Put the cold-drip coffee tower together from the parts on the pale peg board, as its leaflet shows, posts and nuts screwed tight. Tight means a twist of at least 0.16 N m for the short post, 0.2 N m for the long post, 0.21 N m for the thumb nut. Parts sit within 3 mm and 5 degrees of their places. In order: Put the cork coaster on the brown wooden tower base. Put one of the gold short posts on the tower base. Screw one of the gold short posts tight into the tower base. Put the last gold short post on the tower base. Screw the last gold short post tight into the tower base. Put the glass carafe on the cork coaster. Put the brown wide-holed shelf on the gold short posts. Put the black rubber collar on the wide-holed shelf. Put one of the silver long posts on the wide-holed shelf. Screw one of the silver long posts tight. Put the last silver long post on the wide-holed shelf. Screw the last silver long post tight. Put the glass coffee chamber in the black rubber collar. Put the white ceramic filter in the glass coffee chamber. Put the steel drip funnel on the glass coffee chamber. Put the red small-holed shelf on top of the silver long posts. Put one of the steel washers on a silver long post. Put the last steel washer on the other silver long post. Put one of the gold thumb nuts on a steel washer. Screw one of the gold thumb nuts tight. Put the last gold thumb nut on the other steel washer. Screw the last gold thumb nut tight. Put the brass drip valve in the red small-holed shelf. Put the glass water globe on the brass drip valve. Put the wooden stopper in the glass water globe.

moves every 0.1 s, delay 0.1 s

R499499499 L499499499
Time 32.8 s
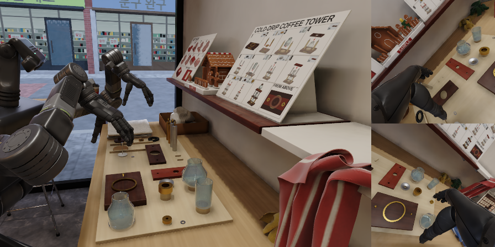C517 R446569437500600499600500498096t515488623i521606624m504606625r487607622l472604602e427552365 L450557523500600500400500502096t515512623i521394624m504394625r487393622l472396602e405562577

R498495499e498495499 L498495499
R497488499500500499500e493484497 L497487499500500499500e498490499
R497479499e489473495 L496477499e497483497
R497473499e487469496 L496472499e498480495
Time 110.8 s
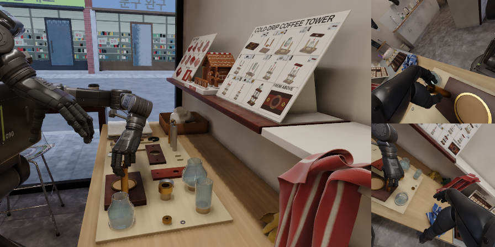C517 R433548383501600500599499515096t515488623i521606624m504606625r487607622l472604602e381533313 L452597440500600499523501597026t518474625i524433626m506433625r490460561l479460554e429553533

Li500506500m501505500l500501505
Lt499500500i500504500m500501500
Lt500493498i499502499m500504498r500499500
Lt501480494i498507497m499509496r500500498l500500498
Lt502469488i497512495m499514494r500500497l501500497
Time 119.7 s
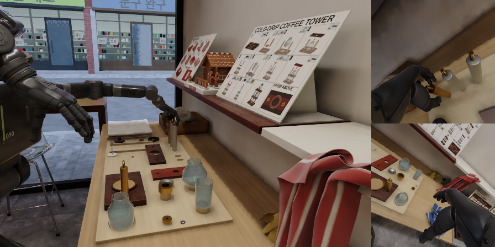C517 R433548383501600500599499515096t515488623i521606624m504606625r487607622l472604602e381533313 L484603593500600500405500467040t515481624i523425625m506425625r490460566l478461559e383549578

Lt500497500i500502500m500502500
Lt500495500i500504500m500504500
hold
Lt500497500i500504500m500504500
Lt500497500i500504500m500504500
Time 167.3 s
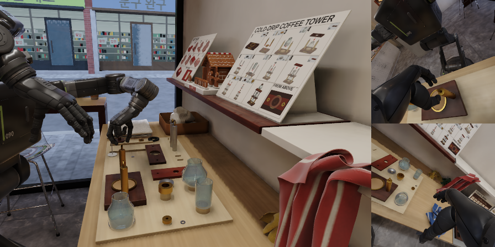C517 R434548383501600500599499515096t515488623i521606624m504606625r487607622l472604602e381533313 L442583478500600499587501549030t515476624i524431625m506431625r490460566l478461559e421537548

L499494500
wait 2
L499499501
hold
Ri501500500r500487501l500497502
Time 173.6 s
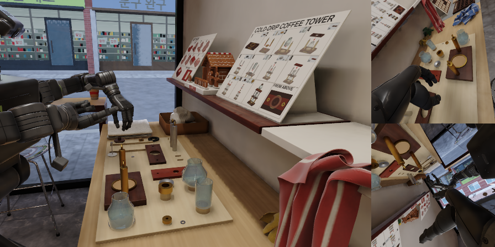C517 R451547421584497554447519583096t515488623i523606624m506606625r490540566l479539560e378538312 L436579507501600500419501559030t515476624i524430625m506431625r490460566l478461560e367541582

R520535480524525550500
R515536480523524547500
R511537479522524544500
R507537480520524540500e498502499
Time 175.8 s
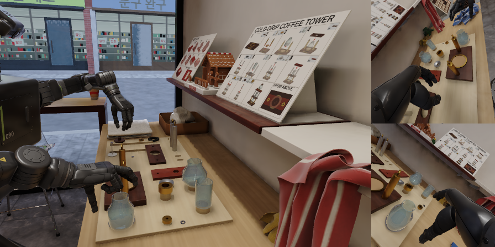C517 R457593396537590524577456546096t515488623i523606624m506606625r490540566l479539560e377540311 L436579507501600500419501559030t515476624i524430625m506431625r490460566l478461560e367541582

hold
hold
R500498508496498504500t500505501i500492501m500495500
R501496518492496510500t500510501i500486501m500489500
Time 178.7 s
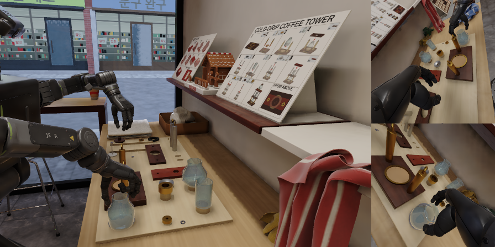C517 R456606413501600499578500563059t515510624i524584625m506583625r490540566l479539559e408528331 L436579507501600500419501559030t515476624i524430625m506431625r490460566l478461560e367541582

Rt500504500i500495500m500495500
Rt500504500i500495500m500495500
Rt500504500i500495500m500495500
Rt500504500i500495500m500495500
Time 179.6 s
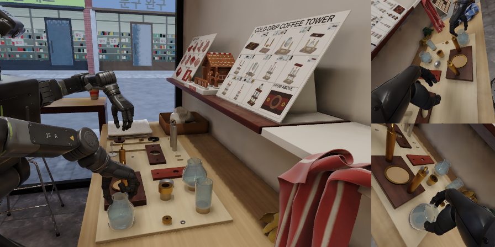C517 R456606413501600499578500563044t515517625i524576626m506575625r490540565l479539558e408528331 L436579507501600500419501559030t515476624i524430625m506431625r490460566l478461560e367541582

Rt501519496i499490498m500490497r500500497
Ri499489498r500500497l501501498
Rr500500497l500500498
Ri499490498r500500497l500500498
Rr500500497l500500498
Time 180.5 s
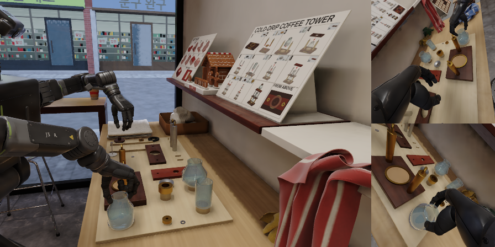C517 R456603414501600499578500563043t515517624i524575625m506575625r490540558l479540552e407525331 L436579507501600500419501559030t515476624i524430625m506431625r490460566l478461560e367541582

R464473520m500491498r499501499l500501499
R456479532e509486514
R456484542e521484528
R464490550r500502499e531484543
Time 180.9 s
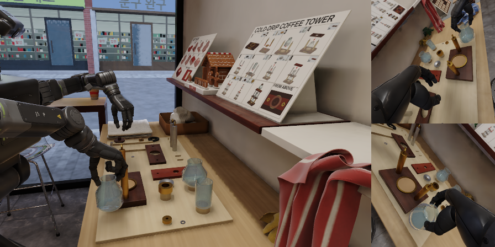C517 R441593424501600499578499563043t516517624i524575625m506574625r490541557l478541551e410520336 L436579507501600500419501559030t515476624i524430625m506431625r490460566l478461560e367541582

R476492554e534486553
R498493554e531492556
R520493551e524494551
R534497543e518500541
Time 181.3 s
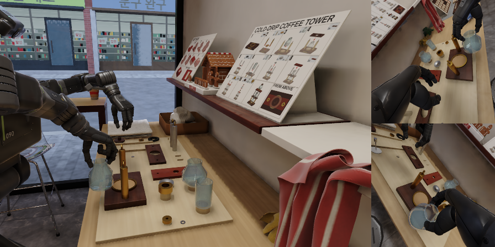C517 R436590447501600499578500563043t516517624i524575625m506574625r490543556l478542551e423515359 L436579507501600500419501559030t515476624i524430625m506431625r490460566l478461560e367541582

R537500534e513503534
R526508519
R513515506
R503513499
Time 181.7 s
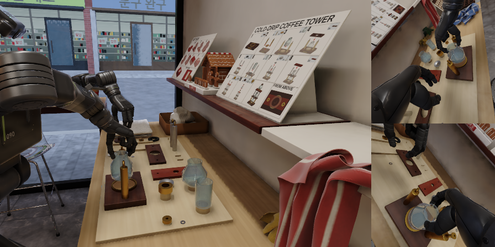C517 R448592460500600499578501563043t516517624i524575625m506574625r490543556l478542551e428518369 L436579507501600500419501559030t515476624i524430625m506431625r490460566l478461560e368541582

R500506498
hold
hold
Rt500519497
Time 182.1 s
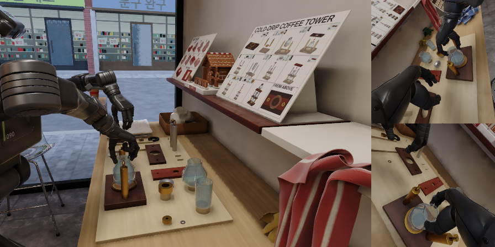C517 R448595459501600499578500563043t516517624i524575625m506574625r490543556l478542551e428520369 L436579507501600500419501559030t515476624i524430625m506431625r490460566l478461560e368541582

R500499498
hold
R499503497502500499500
R497507496503500498500
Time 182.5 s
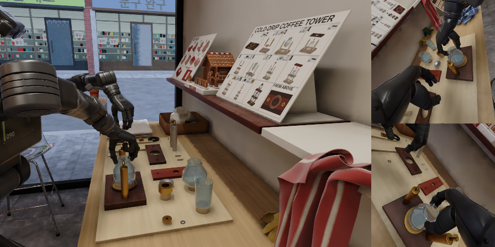C517 R449595459501600500578499563043t515517625i524575625m506574625r490543556l478542551e428521368 L436579507501600500419501559030t515476624i524430625m506431625r490460566l478461560e368541582

R498507496
R499506498
R499504499
R499503499
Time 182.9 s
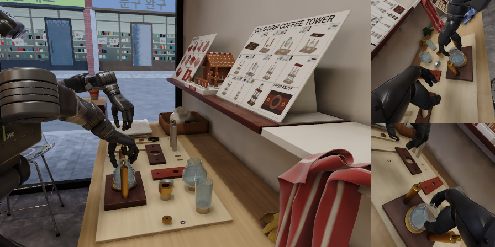C517 R448598458503600502578497563043t515517625i524575625m506574625r490543556l478542551e429523367 L436579507501600500419501559030t515476624i524430625m506431625r490460566l478461560e368541582

hold
hold
R498502498t501514498i499493499m500493499
Rt500505500i500498500m500498500
Rt500499500i500501500m500501500
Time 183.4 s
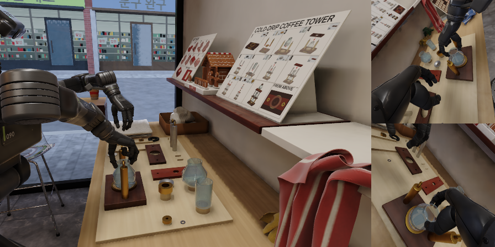C517 R448599458503600502578497563044t515517625i524576626m506575626r490543556l478542551e429524367 L436579507501600500419501559030t515476624i524430625m506431625r490460566l478461560e368541582

Rt500498500i500501500
R499501499t500498500i500501500m500501500
Rt500498500i500502500m500502500
Rt500495500i500505500m500506500r500499501l500499501
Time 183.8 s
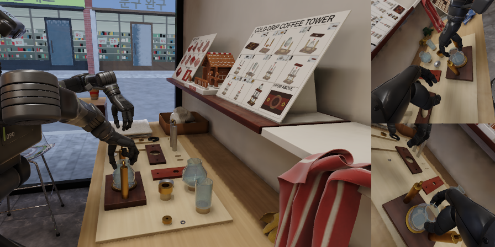C517 R448599458502600502578497563048t515514625i524578626m506577626r490543556l478542551e429524367 L436579507501600500419501559030t515476624i524430625m506431625r490460566l478461560e368541582

Rt500493500i500508500m500509500r500499502l501498503
Rt500495500r500498506l501498505
Rr500499504
R499498499r500498504
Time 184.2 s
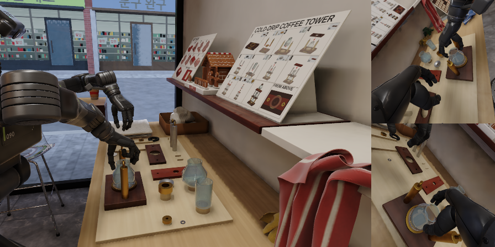C517 R448599458502600502578497563062t515508625i524585626m506586626r490541561l479539555e429524367 L436579507501600500419501559030t515476624i524430625m506431625r490460566l478461560e368541582

R499489499r500498503l500500502
R499479499r500499503e495485499
R499476499l500500502e494482499
R499479500r500501501l500500502e495485499
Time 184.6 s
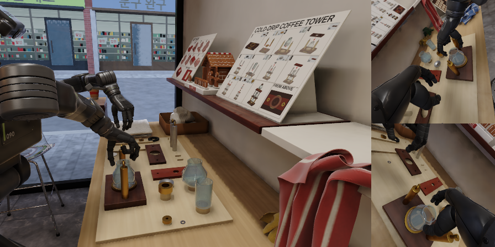C517 R448593458503600502578497563063t515508625i524585626m506586626r490539564l479539558e427519366 L436579507501600500419501559030t515476624i524430625m506431625r490460566l478461560e367541582

R499487499r500501501
R500493499r500501501
Rr500500501
hold
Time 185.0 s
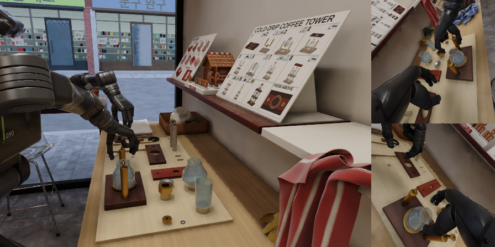C517 R448590458502600502578497563063t515508625i524585626m506586626r490540566l478539559e426517366 L436579507501600500419501559030t515476624i524430625m506431625r490460566l478461560e367541582

hold
hold
R499499499
R498499498
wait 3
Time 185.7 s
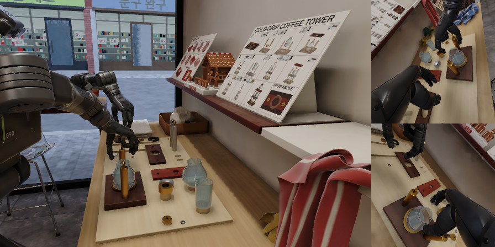C517 R448589458503600502578497563063t515508625i524585626m506586626r490540566l478539559e426517366 L436579507501600500419501559030t515476624i524430625m506431625r490460566l478461560e367541582

R497494487500501500500 L507505509500494500500t500506500i500494500m500494500
R494488473 L516512519500487500500t500511500i500489500m500488500
R490481458500502501500e478488459 L525521529500480500500t500516500i500484500m500484500
R486477447500502501500e468487450 L530526535501476500500t500517500i500483500m500483500
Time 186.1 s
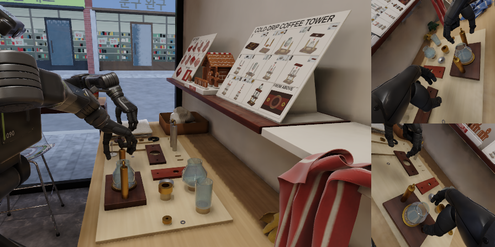C517 R445585448502600502579497561063t515508625i524585626m506586626r490540566l478539559e421514356 L442584514500600499410501544052t515486624i524419626m506419625r490460566l478461560e366542582

R486475443499502501500e461489446 L533530539501473500500t500518500i500483500m500483500
R487474441499502501500e455495446 L535532541500471499500t500518500i499485500m500483500
R487475441499503501500e450501447 L536533542500471499500i499492500
R487475441e446508450 L535532541501472499500i500495499e520499497
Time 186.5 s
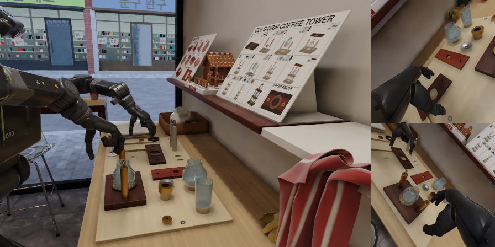C517 R440575424502600501581498558063t515508625i524585626m506586626r490540566l478539559e402512332 L457598532500600499400500505095t515509624i524399626m506398626r490460566l478461560e370543581

R488475443499502501500 L530531536501475499500
R490476446499502501500 L524529529501480499500
R491481458 L514527517501488500500
R492487471499501501500 L505523506500495499500
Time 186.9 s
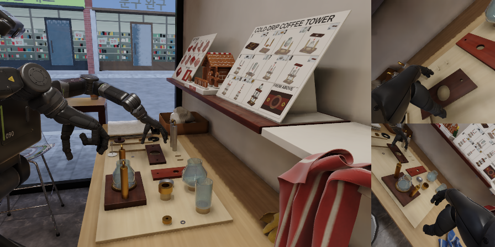C517 R435565402502600501583498556063t515508625i524585626m506586626r490540566l478539559e381520316 L467611544500600500403500476096t515510624i524397625m506397626r490460566l478461560e378544579

R495493485 L500515501
L499507500
L500500500501500500500
hold
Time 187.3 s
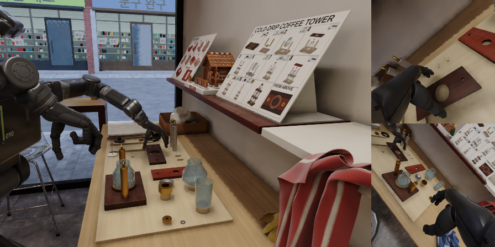C517 R434564398501600500583499556063t515508625i524585626m506586626r490540566l478539559e378522314 L467616545501600500403501475096t515510624i524397625m506397626r490460566l478461560e379545579

hold
hold
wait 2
L499509499
L498518499
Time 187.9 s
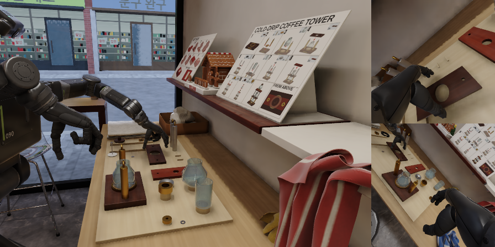C517 R434564398501600500583499556063t515508625i524585626m506586626r490540566l478539559e378522314 L467616545501600501403501475096t515510624i524397625m506397626r490460566l478461560e379545579

L498521499
L499517500
L500509500
hold
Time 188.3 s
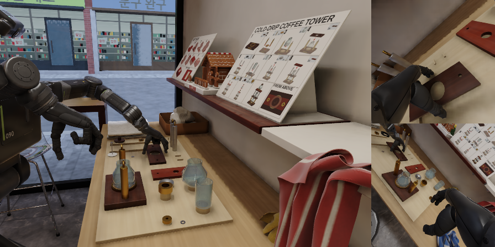C517 R434564398501600500583499556063t515508625i524585626m506586626r490540566l478539559e378522314 L467624545500600501403501475096t515510624i524397625m506397626r490460566l478461560e381547578

hold
L499499500t500496501i500505501m500502500
Lt500493501i500507501m500504500
Li500506500
Lt500496500i500504500m500504500
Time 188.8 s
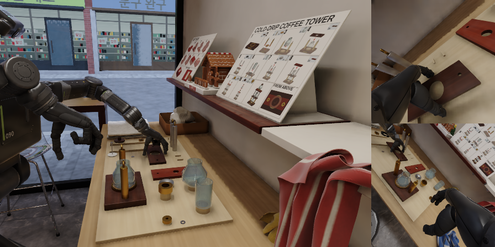C517 R434564398501600500583499556063t515508625i524585626m506586626r490540566l478539559e378522314 L467624545501600501403501475088t515504625i524403626m506400626r490460566l478461560e381547579

Lt500497500i500503500m500504500
Lt500497500i500504500m500504500
Lt500497500i500504500m500505500
Lt500497500i500504500m500505500
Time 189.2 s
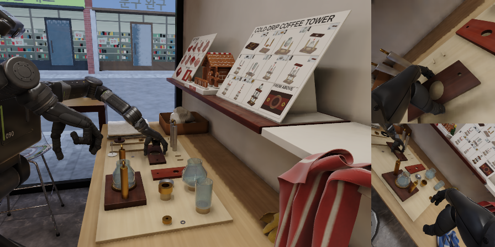C517 R434564398501600500583499556063t515508625i524585626m506586626r490540566l478539559e378522314 L467624545501600501403501475080t515501625i524407626m506405626r490460566l478461560e381547579

Lt500502500i500498500m500505500
Li500498500m500505500
Lt500493501i500503501m500502500r500500499
Lt500483500i499509500m500505499r500500497l501499498
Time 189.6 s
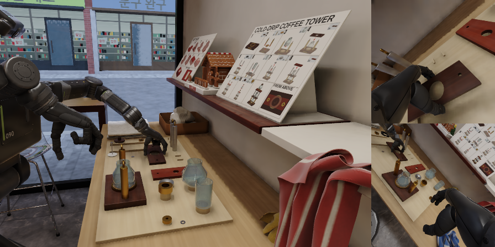C517 R434564398501600500583499556063t515508625i524585626m506586626r490540566l478539559e378522314 L467624545501600501403501475080t515503625i524406626m506409626r490460566l478461560e381547579

Lt500476500i499512500m500508499
Lt500480500m500511499r500500497l501499497
Lt501480500i499511500m500512499r500500497
Lr500500497l500500498
